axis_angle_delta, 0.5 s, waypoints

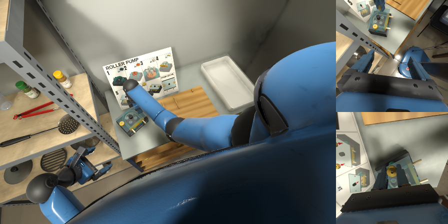R 567 -93 96, 0 0 -100, -100 2 0, 26. L 335 155 256, 32 -48 -82, -92 -36 -15, 94. Camera 86 -31 912, 41 -22 -88, -48 -88 0

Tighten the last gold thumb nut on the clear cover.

right position: 0.1 0.1 0.1; rotation: 0.00 0.00 -1.00 66.4; gripper: 1.7
left position: 0.0 0.0 0.0
